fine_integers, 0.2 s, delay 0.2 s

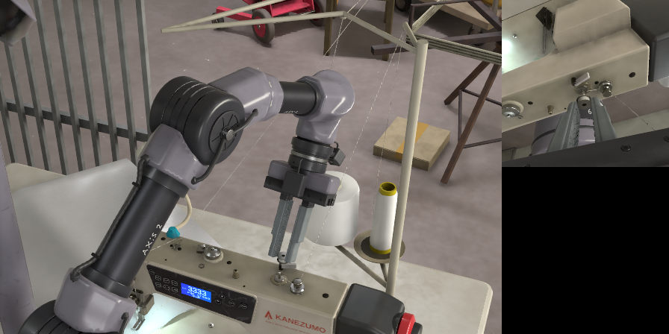R 410 170 276, -42 -33 -84, 62 -78 0, 19. Camera -38 -756 1182, 32 75 -58, 92 -39 0
41011,16988,27569,26918,9361,-7881,1868

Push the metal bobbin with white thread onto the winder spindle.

40527,16600,26978,27166,9150,-7771,0
